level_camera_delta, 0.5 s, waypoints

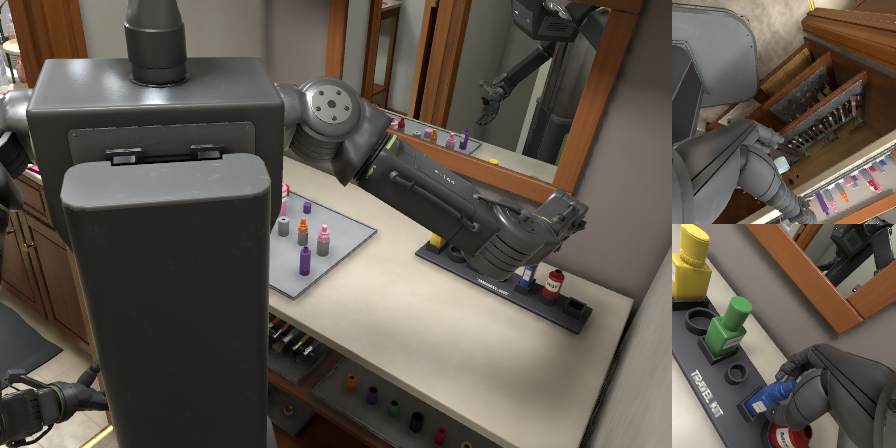R 486 705 962, -1 100 -3, 36 3 93, 29, tips 12 19 104, 21 60 106, 5 60 105, -8 33 52, -18 32 47. L -328 806 702, 52 -22 82, -22 -97 -12, 81, tips 13 10 103, 18 -89 104, 3 -90 105, -11 -90 102, -24 -88 86. Base. Camera 1621, 4 56 83, 100 -8 0

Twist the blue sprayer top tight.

R502498503503421500499t500500500i499500499m500500500r500500503l500500502 L500500501i500500500 B500500500
